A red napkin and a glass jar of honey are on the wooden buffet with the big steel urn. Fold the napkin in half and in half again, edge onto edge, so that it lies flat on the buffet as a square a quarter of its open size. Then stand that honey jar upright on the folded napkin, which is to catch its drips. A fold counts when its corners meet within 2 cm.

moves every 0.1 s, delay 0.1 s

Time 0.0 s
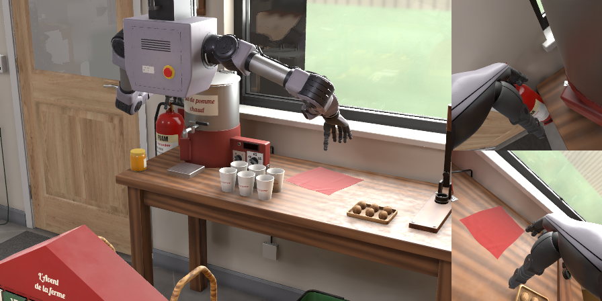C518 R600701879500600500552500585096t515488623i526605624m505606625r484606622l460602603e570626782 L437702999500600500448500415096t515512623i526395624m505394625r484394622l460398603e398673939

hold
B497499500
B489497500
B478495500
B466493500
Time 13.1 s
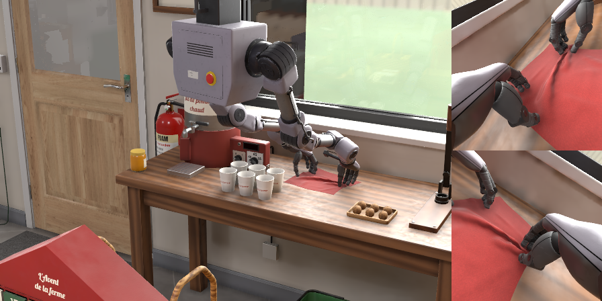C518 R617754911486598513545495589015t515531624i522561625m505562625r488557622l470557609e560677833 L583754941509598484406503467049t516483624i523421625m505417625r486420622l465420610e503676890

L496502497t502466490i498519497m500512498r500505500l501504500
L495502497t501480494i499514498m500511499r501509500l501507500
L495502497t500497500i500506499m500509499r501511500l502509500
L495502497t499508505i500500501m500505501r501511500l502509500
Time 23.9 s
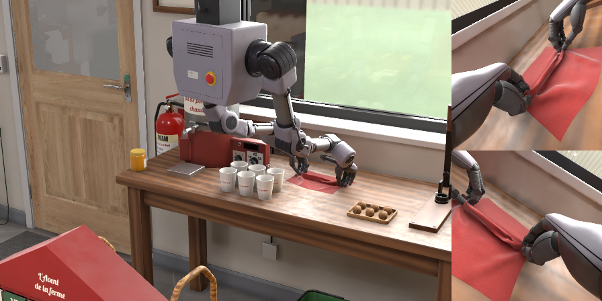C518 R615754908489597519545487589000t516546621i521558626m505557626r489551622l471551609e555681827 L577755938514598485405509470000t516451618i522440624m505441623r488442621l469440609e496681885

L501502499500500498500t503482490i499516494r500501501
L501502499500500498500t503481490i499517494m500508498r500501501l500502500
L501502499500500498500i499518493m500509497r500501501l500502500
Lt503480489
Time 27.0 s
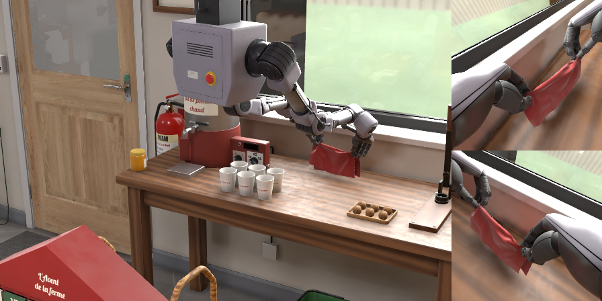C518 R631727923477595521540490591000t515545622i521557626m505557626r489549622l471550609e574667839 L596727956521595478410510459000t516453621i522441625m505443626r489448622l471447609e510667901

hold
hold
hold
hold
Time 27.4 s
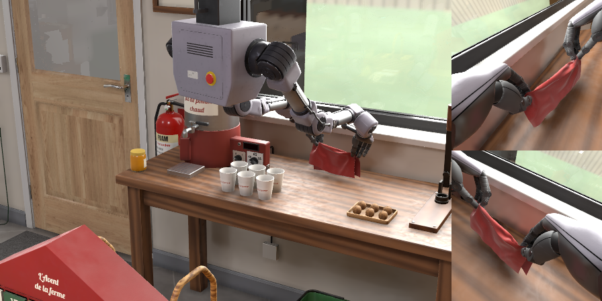C518 R631727923477595521540490591000t515545622i521557626m505557626r489549622l471550609e574667839 L596727956521595478410510459000t516453621i522441625m505443626r489448622l471447609e510667901

hold
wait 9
R494507494502500498500 L494508494501500498500
R488515487504500496500 L488515487503500496500
R480523481504500496500t502513495i499488496m500493497 L481523480504500496500t501491496i499511496
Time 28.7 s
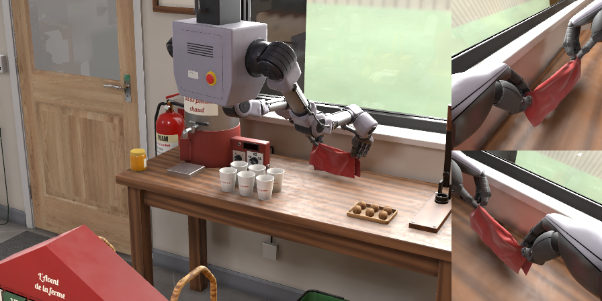C518 R629730921480595523540486591000t515545622i521557626m505557626r489549622l471550609e571671836 L595730955523595480410513459000t516453621i522441625m505443626r489448622l471447609e507671898

R480524480503500497500t502511495i499489496 L481524480504500496500t501493498i499510497
R482523482503500497500t502511496 L482523482503500497500
R482524481503500497500 L482523482503500497500t501493497
R481525481503499498500 L481524481502500498500t501492497i499511496m500506497r500501500
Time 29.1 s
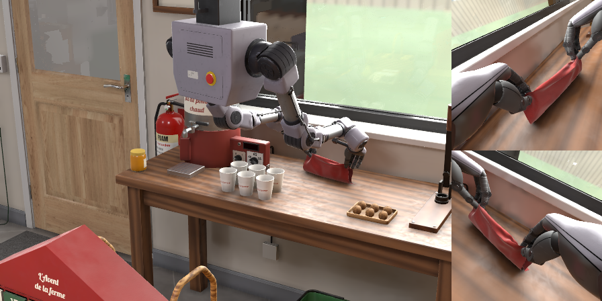C518 R621739913484595527539481590000t515544622i521556626m505556626r489549622l471550609e561679827 L587740947528595485411520460000t516453621i522441626m505443626r489448622l471447609e498679888

R483523482502500498500 L483523483502500498500l500501500
R486520485 L486520486
R486519486501500499500 L487519486501500499500
R487518487 L487518487
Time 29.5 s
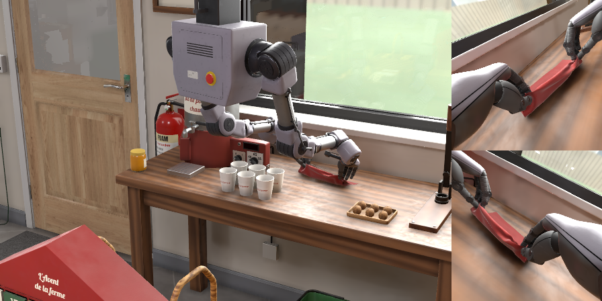C518 R614748907486595529538478590000t515545622i521556626m505556626r489549622l471550609e555683821 L580748940530595487411523460000t516453621i522441626m505443626r489449622l471448609e492683882

R489516488 L489517488
R494510493t501505498i500494497m500497498r500504500l499504500 L493510494t500499499i499507497m500502498r500497500l499496500
Rt500493501i500502499m500504499r499508500l498509500 L498503498t500510502i500499499m500496499r499492500l498490500
Rt500485502i501508500m500508500r499512500l497514501 Lt499518503i501494500m500492500r499491500l497487500
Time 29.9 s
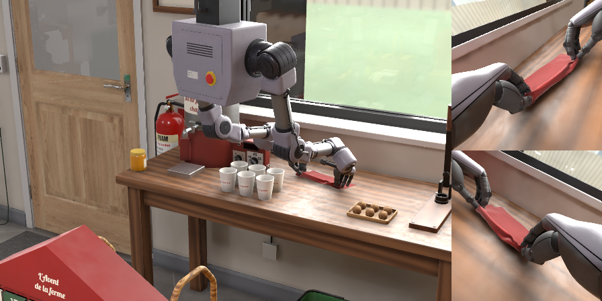C518 R611753903486594530538477590000t515543623i521557625m505557625r489553622l470554609e553685818 L577753937530594487411523460000t516455622i521442625m505443625r489446621l470444609e490684880

Rt500484502i501509500m500509500r499508499l498509500 Lt499518503i501492500m500491500r499492500l498491500
Rr499509500l499506500 Li501494500r499492500l499494500
Rm500502500l499504499 Lt500504500i500498500m500498500
Rt500499500 L500500500t500501500
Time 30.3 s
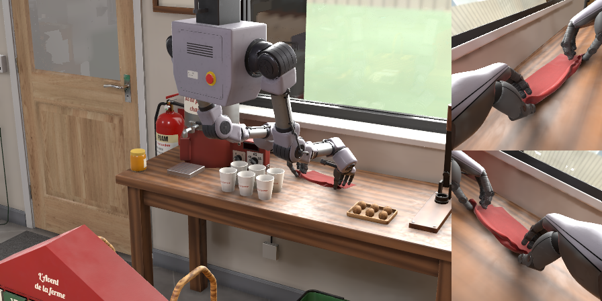C518 R611753903486594530538477590022t515528625i522565625m505566625r488564621l468565609e553685818 L577753937530594487411523460023t515472624i522434625m505434625r488435621l468434609e490684880

R499499500 L500500500500501500500
R498499498497497502500 L498500498499503503500
R496499496494495503500 L496501496497505506500
R495499495493494504500 L495500494496506507500
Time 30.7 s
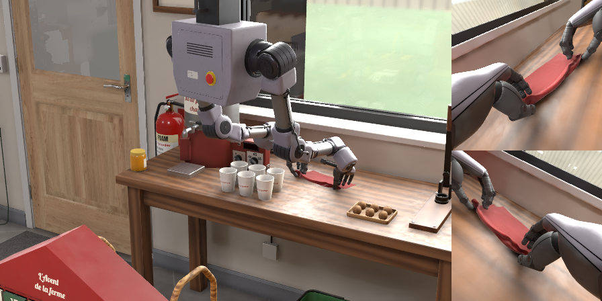C518 R610753902483595526535482592022t515528624i522566625m505565626r488565622l468567609e554684819 L576753936526595484409518463023t515472624i522434625m505434625r488434621l468433609e491684881

R492499493493494503500 L493500492496506507500
R488499489493494502500 L488501488498505507500
R487498487494495501500 L487498486499505505500
R492488490497497500500 L490487491500503503500
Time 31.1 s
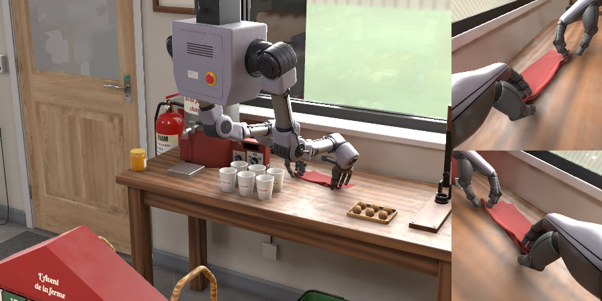C518 R606752898479597515528491596022t515528624i522566625m505565626r488565622l468567609e552685818 L572753931516597479405509470023t515472624i522434625m505434625r488434621l468433609e490684879

R501475496t500499500i500501500m500502500r500502500l500501500 L497473501t500501500i500499500m500499500r500498500l500499500
R512462504502500499500t500498500l500502500 L505461512501500498500
R520457510503500499500t500499500l500501500 L510456520501500497500l500499500
R527460515503500500500t500496500i500504500m500504500r500504500l499504500 L514460527500500497500t500505500i500496500m500496500r500496500l499496500
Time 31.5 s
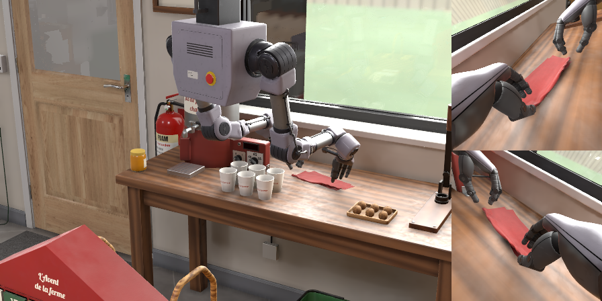C518 R609738899480597516527489596025t515527624i522567625m505567626r487567622l468568609e552685818 L572739935517597480405511471025t515473624i522433625m505433625r487432622l468432609e490684878

R531467518502501500500t500499500i500501500m500501500r500501500l500501500 L517466532500500498500t500502500i500499500m500498500r500499500l500498500
R529475516502501500500t500496500i500504500m500504500r500504500l499504500 L515474529501500498500t500504500i500496500m500496500r500496500l499496500
R521481512t500494500i501506500m500506500r499506500l499506500 L511481522t500506500i501494500m500494500r499494500l499494500
R511490505501500500500t500492500i501508500m500507500r499507500l499507500 L505491510500499499500t500507500i501493500m500493500r499493500l499493500
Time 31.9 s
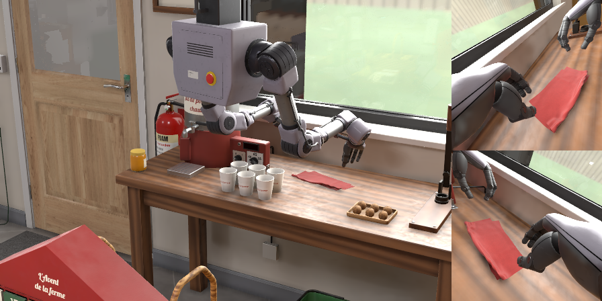C518 R621727905480596519528487595033t515523624i523571625m505571626r487572622l467572609e562681823 L579727946520596481405514471034t515477624i523429625m505429625r487428622l467428609e494681888

hold
Rt500497500
Li500499500
R500501501500501500500m500501500r500501500
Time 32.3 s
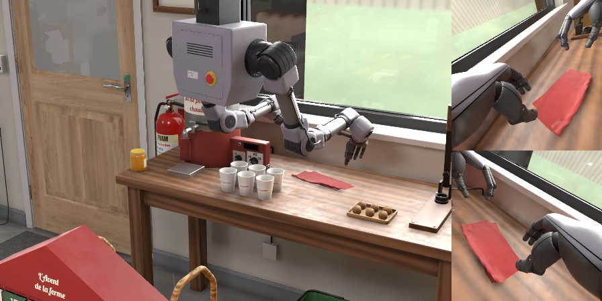C518 R622726906480596520528486595044t515517624i523577625m505576626r487576622l466577609e563680823 L579726947520596481406514470044t515482624i523424625m505424625r487423622l466423609e495681889

R497507500500505501500t500499500i500501500m500502500r500502500l500502500
R494515499500510503500m500501500r500501500l500501500 L500500500
R490523498501514504500t500497500i500503500m500503500r500503500l499503500
R489527498501517504500t500498500i500501500m500501500r500501500l500501500
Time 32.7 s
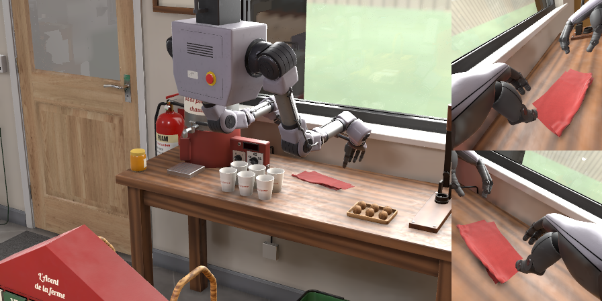C518 R620731905479595522540487591046t515516624i523578625m505578626r486578622l465578609e559682822 L579726947520596481406514470044t515483624i523424625m505424625r487423622l466423609e495680889

R488531497500519504500t500496500i500504500m500504500r500504500l499504500
R488530498500518504500t500499500i500501500m500501500r500501500l500501500
R491527499501516503500t500496500i500504500m500504500r500504500l499503500
R494523500501512502500
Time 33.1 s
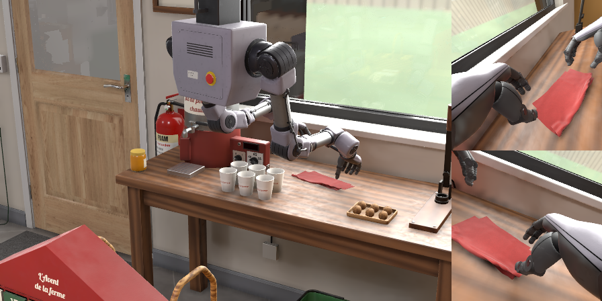C518 R615743905480594528562490578052t515513624i524581625m505581626r486581622l465581609e550684821 L579726947520596481406514470044t515483624i523424625m505424625r487423622l466423609e495680889

R497524500i500502500
R499523501500502500500l500501500
R501515501
R502508501
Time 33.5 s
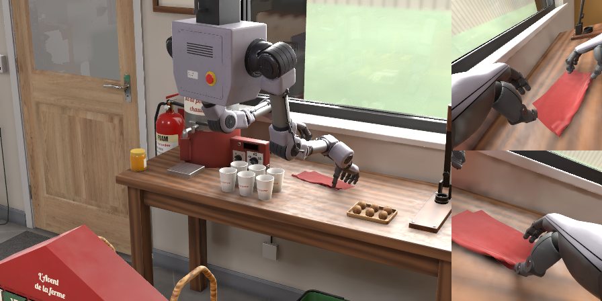C518 R614752905481593530567490574057t515511624i524583625m505583626r486583622l464583609e550684822 L579726947520596481406514470044t515483624i523424625m505424625r487423622l466423609e495680889

R503503503
R504502504
R503502503
R501505501
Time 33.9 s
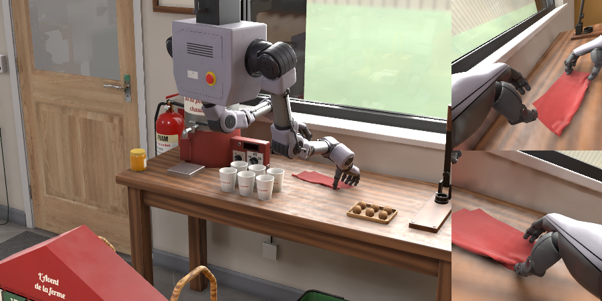C518 R616753906481593530567490574057t515511624i524583625m505583626r486583622l464583609e552683824 L579726947520596481406514470044t515483624i523424625m505424625r487423622l466423609e495680889

R500504500
Rt500499500i500502500m500502500r500502500l500502500
R497504498t499498500i500503500
R497504498499500500500t499499500i500502500
R496504497499500501500t499495500i500504500m500504500r500504500l500501501
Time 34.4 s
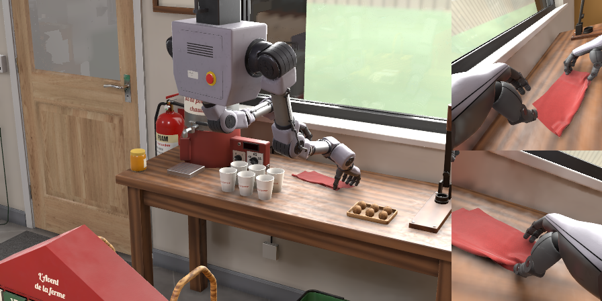C518 R616754906481594529567491574060t516510624i524585625m505585626r486585622l464585609e553682824 L579726947520596481406514470044t515483624i523424625m505424625r487423622l466423609e495680889

R495504497t498496500i500501500m500501500r500501500l500501500
R495503496t499492500i500504500m500504500r500505500l500501500
R495503496t498494500i500501500m500501500r500502500l500501500
R495504496t498490500i500504500m500504500r500505500l500502500
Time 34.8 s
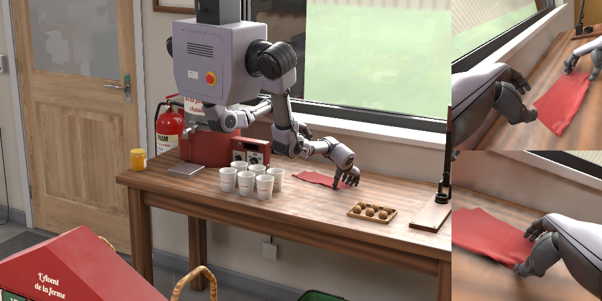C518 R615753906480594529567492574066t516507625i524588625m505588626r485589622l464587609e552683823 L579726947520596481406514470044t515483624i523424625m505424625r487423622l466423609e495680889

R495504496499500501500t498492500i500501500m500501500r500501500l500502500
R495504496t498488499i500504500m500504500r500503500l499504499
R494504496i500502500m500502500r500501500l499503499
R494504496t499489498i500505500m500505500r500504500l499505498
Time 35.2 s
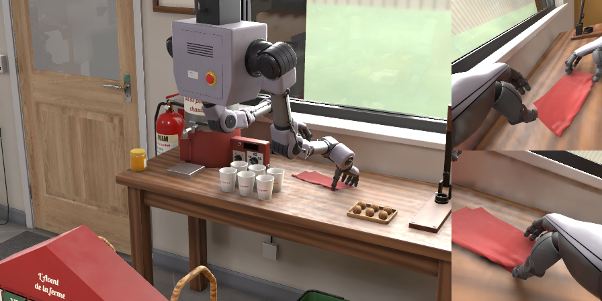C518 R614754905479594528567493574077t515499624i525591625m505591626r485593622l463590609e551683823 L579726947520596481406514470044t515483624i523424625m505424625r487423622l466423609e495680889

R495504496i500503500
R495504496t499491499i501505500m500506500r499506500l499505498
R495503496t500496500i500502500m500503500r500504500
R495503496t500495499i500505500m500505500r499507500l499506497
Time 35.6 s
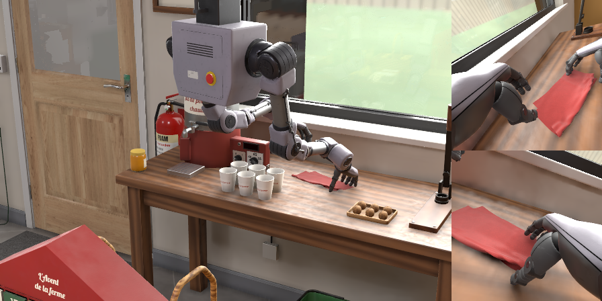C518 R613754904480594528567492574091t514490623i525596626m505596626r485597621l462593607e549684822 L579726947520596481406514470044t515483624i523424625m505424625r487423622l466423609e495680889

R496503497499500501500t501499500i501507500m500507500r499507500l499506497
Rr499507500
Rt501501501r499507500
Rt500502501
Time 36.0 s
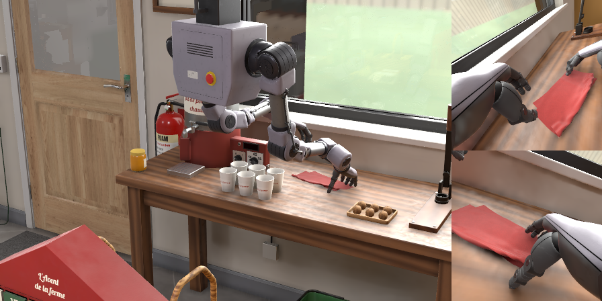C518 R612754903480594528567492574096t515488623i526603625m505603626r484606621l461598605e549684821 L579726947520596481406514470044t515483624i523424625m505424625r487423622l466423609e495680889

Rt500503501i500497501r500496500l500501500
Rt500508502i500494501m500497500r501489501l501498501
R499501500t500512503i499493502m500496500r501489501l501497502
R499497499t500525504i499488502m500492500r501491501
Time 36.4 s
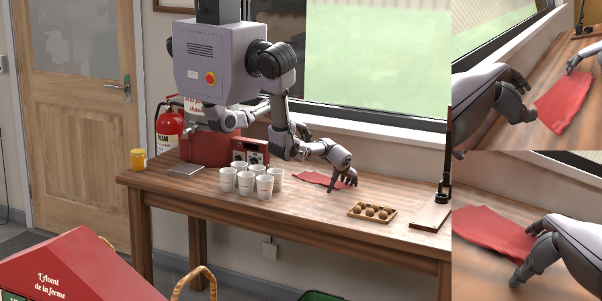C518 R612754903480594528567493574094t515491624i525599626m505602626r484604621l461598606e549684821 L579726947520596481406514470044t515483624i523424625m505424625r487423622l466423609e495680889

R499493499500500500500t501539502i499481501m500489500r501492500l501497502
R499488500500499499500t501537500i499481500m500489500
R500485501t501526497i499486499m500491500r500496500l500498501
R500490500499498499500t499485498i500499498m500494500r500499500l501495502
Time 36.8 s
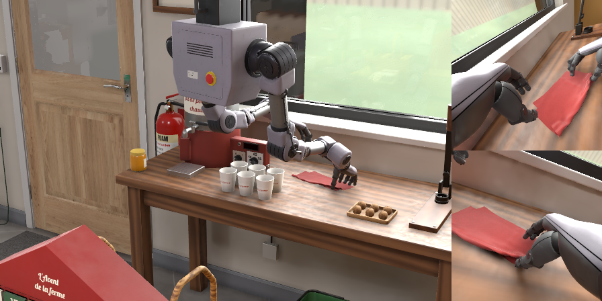C518 R612750903480594527566493574039t516530627i523578628m505590626r485595621l462593607e547684821 L579726947520596481406514470044t515483624i523424625m505424625r487423622l466423609e495680889

Rt499491498i502516498m500499500r500496500l502490502
Ri501514499m500497500r501493500l502491501
R500500500i501505499m500494500r501491500l502491500
Ri499494500m500491500r501490500l502492500
